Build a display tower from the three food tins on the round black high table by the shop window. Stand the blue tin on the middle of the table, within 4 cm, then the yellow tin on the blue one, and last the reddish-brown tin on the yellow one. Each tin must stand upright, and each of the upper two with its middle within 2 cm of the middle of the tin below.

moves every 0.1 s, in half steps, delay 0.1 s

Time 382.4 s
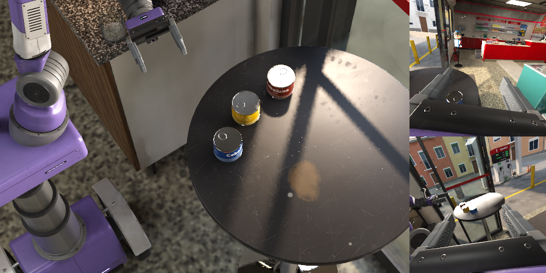C560 R369811399596507526525510404094e281771442 L459823489540507409409510461094e385770519

hold
L504504497502498502500
L511512494507496505500
L520522488514494511500
L531530482520490517500
L536536477522488520500
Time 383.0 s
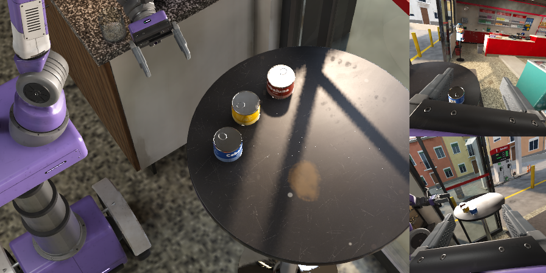C560 R369811399596507526525510404094e281771442 L464828486543519412410507457094e384769519

L538540474525488522500
L538540476527488521500
L536538477527488521500
L536538477525488522500
L536540477524486520500
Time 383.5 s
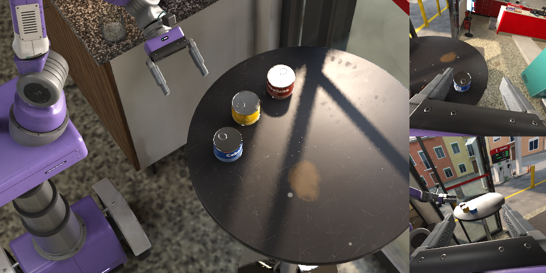C560 R369811399596507526525510404094e281771442 L474839479545548425414500448094e386769516

L536540477527486521500
L537538479527488521500
L535540479527488521500
L533540479525488522500
L533540479525488522500
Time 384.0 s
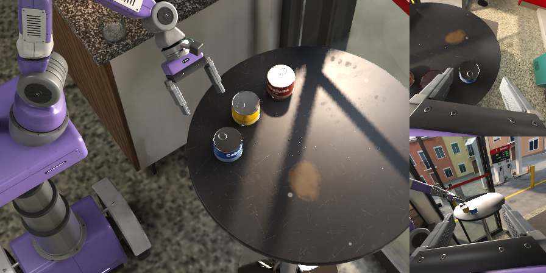C560 R369811399596507526525510404094e281771442 L483849474541571443421497439094e393769513

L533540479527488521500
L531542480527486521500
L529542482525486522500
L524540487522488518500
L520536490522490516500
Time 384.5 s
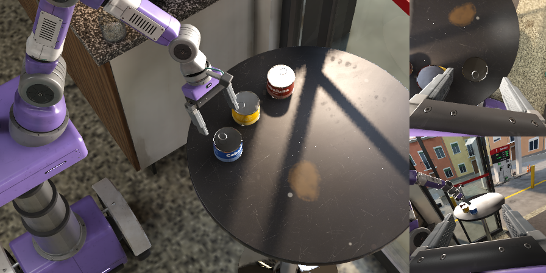C560 R369811399596507526525510404094e281771442 L492861468529590469429498429094e412774509

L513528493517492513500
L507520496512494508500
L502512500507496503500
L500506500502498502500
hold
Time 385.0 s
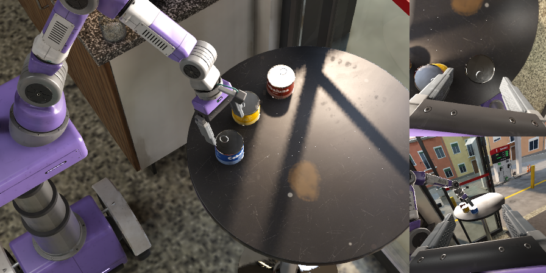C560 R369811399596507526525510404094e281771442 L494866467524595479433500426094e419777507

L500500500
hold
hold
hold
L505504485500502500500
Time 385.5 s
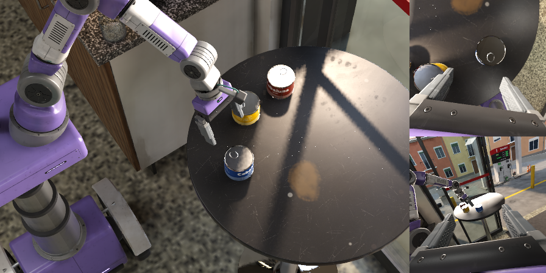C560 R369811399596507526525510404094e281771442 L494866467524595479433500426094e419777507

L512510467500506500500
L522528447498510498500
L530546435498512498500
L528554444500510498500
L523554461
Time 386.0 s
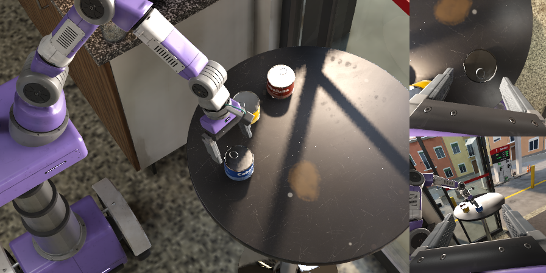C560 R370811399596507526525510404094e281771442 L500875453522595476427500432094e431785502

L514544479
L508530490
L503514495
hold
hold
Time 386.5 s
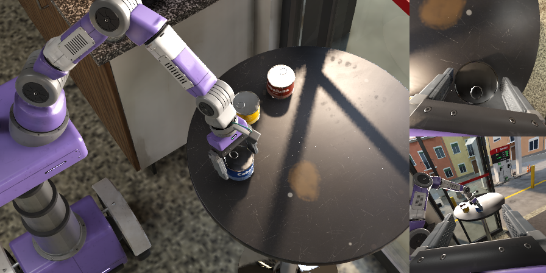C560 R369811399596507526525510404094e281771442 L502883450523594476427500432094e436789499

L498500502500500500460
L500500502500500500460
L500500500500500500460
hold
L500500500500500500460
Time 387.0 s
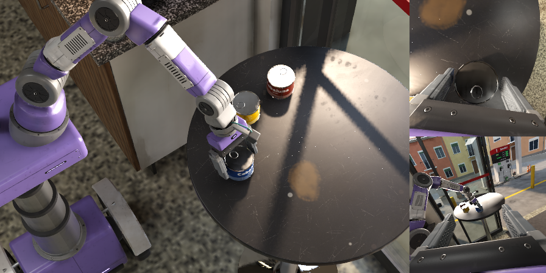C560 R369811399596507526525510404094e281771442 L502883450523594476427500432078e435789500

L500500500500500500460
L500500500500500500490
L500500500500500500490
L500500500500500500490
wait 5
L507484503
L518468509500496500500
L549462521498490500500
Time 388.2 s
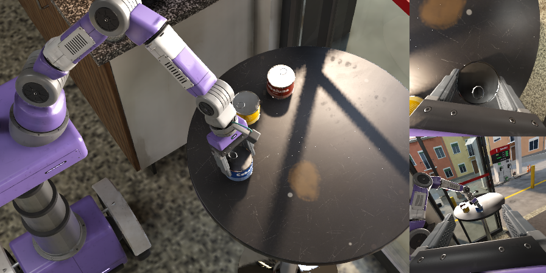C560 R369811399596507526525510404094e281771442 L503880451523594476427500431073e435788500

L576468534498484500500
L594482541500478500500e538540499
L600494544500478500500e548554495
L600502544500478498500e551564490
L598506542500478498500
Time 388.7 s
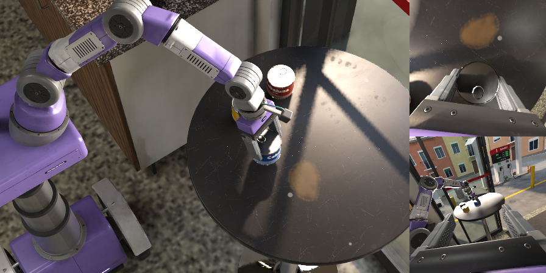C560 R370811399596507526525510404094e281771442 L526875461525595480440499420073e446801499

L587512538500480498500
L573516530502484498500
L549518521502490498500
L527516511500494498500
L511508506
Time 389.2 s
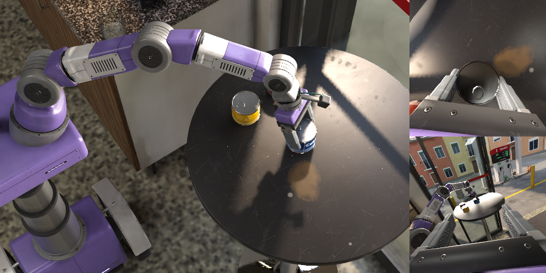C560 R370811399596507526525510404094e281771442 L545880469528595484452499412073e456819494

hold
hold
hold
L500498500
L500502500
L500504500
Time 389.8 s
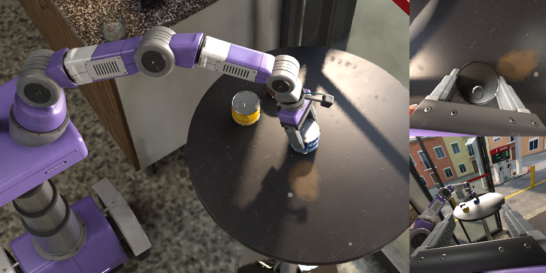C560 R369811399596507526525510404094e281771442 L546881469529594484453499412073e456820494

L500506500
L500504500
L500504500
L500504500
L500506500
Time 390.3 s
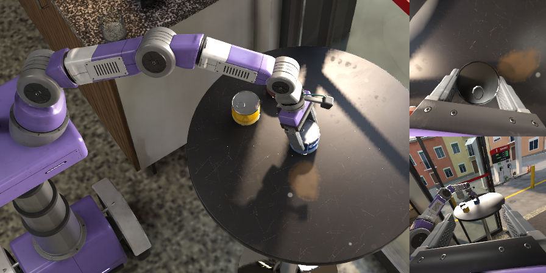C560 R369811399596507526525510404094e281771442 L546882469529594484453499412073e456821494

L498508500
L500500500
hold
hold
hold
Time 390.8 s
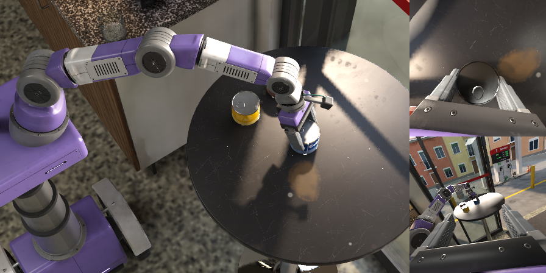C560 R369811399596507526525510404094e281771442 L546882469529594484453500412073e456821493

hold
hold
L500500500500500500521
hold
hold
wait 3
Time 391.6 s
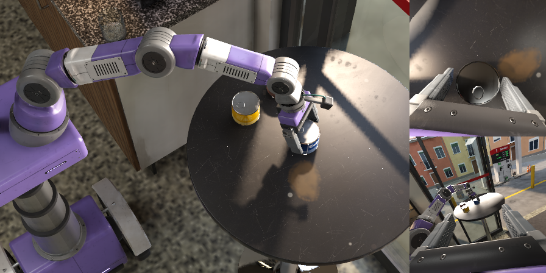C560 R369811399596507526525510404094e281771442 L546882469529594484453500412094e456821493

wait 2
L494486501
L487472507
L469460518
L449458530
L432462540
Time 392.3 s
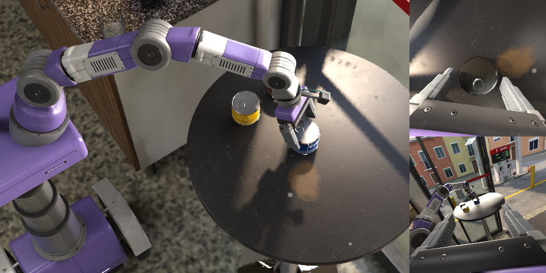C560 R370811399596507526525510404094e281771442 L541876472529594484453500412094e450808499

L423472544498500500500
L419480544498502498500
L417484545
L417490547
L421496544500500500500
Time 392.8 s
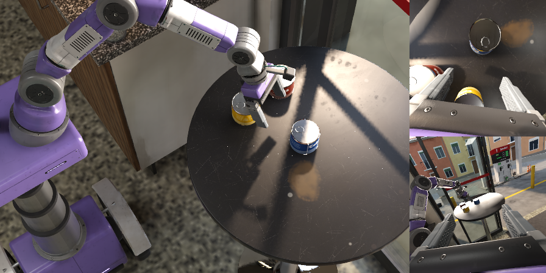C560 R369811399596507526525510404094e281771442 L522869483531594483452500412094e435789507

L432502538
L445508531500502500500
L465512519
L482514510
L493510505
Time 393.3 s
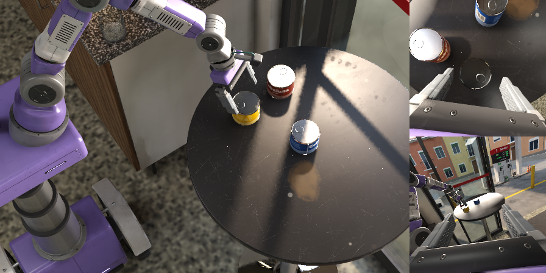C560 R369811399596507526525510404094e281771442 L505871493532593483452500412094e422780511

L498504502
hold
hold
L504512497498500500500
L509526496
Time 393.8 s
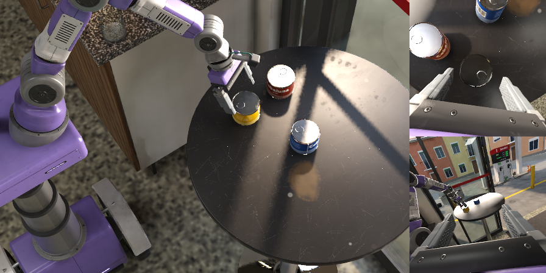C560 R369811399596507526525510404094e281771442 L505873493531593482452500412094e422780511

L515538495
L517544493
L513536493
L507524496e515514505
L504512497e507506507
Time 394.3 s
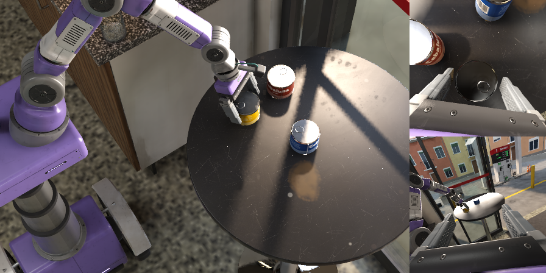C560 R369811399596507526525510404094e281771442 L508882491531593482452499412094e429785512

Le501502504
hold
L500500500500498500460
L500498500500498500460
L498500500500500500460
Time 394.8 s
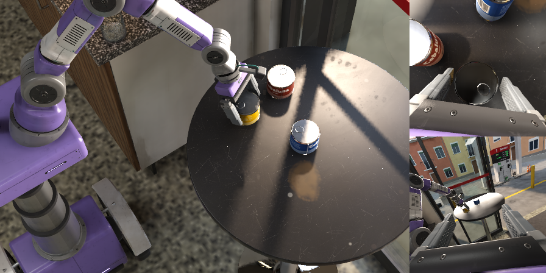C560 R369811399596507526525510404094e281771442 L508882491531593482453499412094e429785512

hold
L500500500500500500460
L500500500500500500460
L500500500500500500490
L500500500500500500490
L500500500500500500490
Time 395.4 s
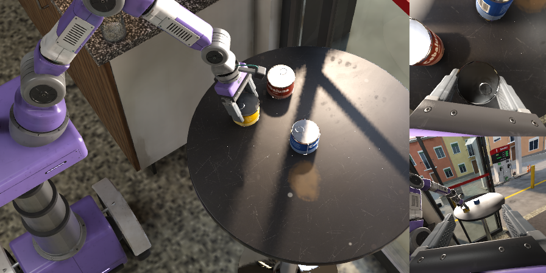C560 R369811399596507526525510404094e281771442 L508883491531593482452499412073e429785512

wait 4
L502484500
L506466497
L522446488
L539434478
L555438469
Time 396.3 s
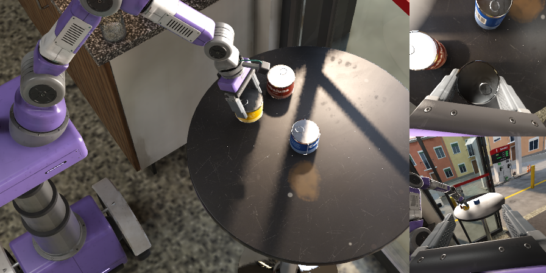C560 R369811399596507526525510404094e281771442 L511874490531593482452499412073e428784511

L568448460
L577460454
L581470454500498498500
L583480453
L581488454
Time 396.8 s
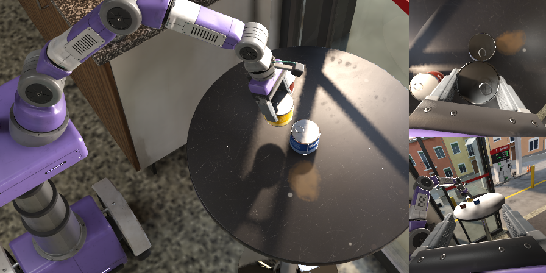C560 R369811399596507526525510404094e281771442 L533862477531593483453499412073e443797502

L572500459502498498500
L557510468
L535516481
L517516493
L506508499
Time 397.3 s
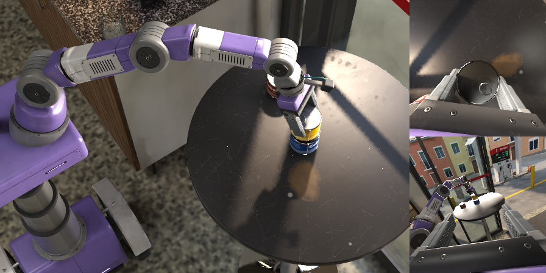C560 R370811399596507526525510404094e281771442 L546866469531593484454500411073e454815492

hold
hold
hold
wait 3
L500496500
hold
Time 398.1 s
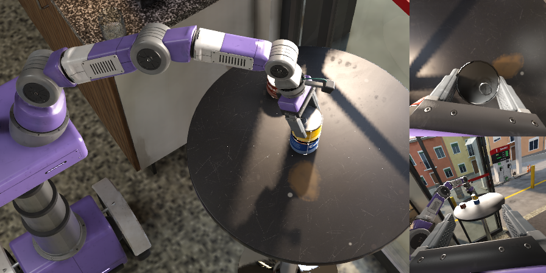C560 R369811399596507526525510404094e281771442 L546866469532593483454500411073e454815492

hold
hold
L498500500
L498504500
L500506502
L500508500
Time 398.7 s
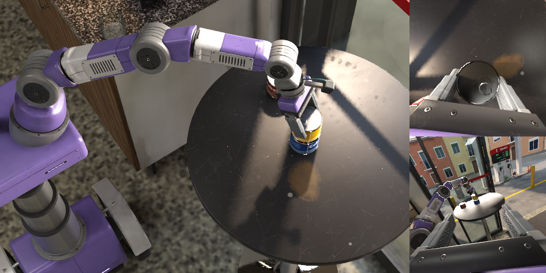C560 R369811399596507526525510404094e281771442 L546867469532593483454500411073e454815493

L500508500
L500504500
L500504500
L500508500
L500510500
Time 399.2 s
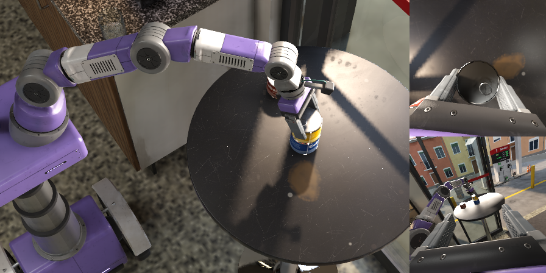C560 R369811399596507526525510404094e281771442 L546868469532593483454500411073e454815493

L500500500
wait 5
L500500500500500500521
hold
hold
hold
hold
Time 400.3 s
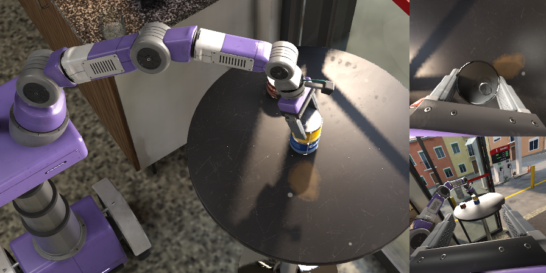C560 R369811399596507526525510404094e281771442 L546868469532593483454500411075e454815493

hold
hold
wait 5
L500502500
hold
hold
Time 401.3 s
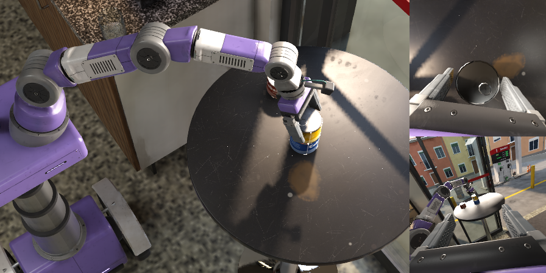C560 R369811399596507526525510404094e281771442 L546868469532593483454500411094e454815493

hold
L494484501
L487466507
L478448521
L469442539500496498500
L464464564499492496500
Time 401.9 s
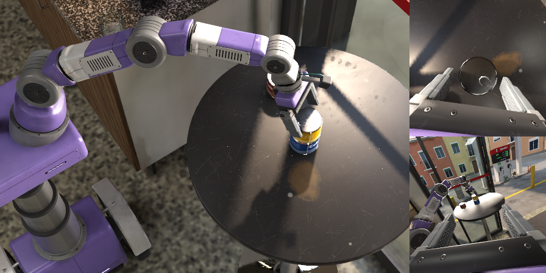C560 R369811399596507526525510404094e281771442 L543860473532593483454500411094e449805497

L462496587497492496500
L464518595497492496500
L467526594497490496500
L469532592497490496500
L471534589499490496500
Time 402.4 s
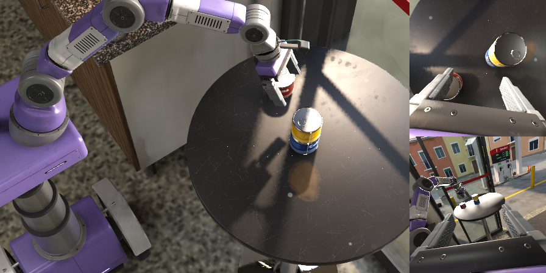C560 R369811399596507526525510404094e281771442 L534860494537592484461500408094e439793508

L477536578499492496500
L484534562499494496500
L493530538500494498500
L500524520
L502514508
